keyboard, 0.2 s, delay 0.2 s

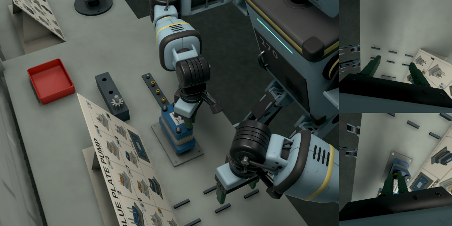R 50 843 620, 0 100 0, -48 0 -88, 12. L 152 795 377, 1 100 0, -89 0 -45, 78. Base. Camera 992, -1 79 61, 100 1 0

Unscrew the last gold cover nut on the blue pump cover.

R> f1 q25 x12
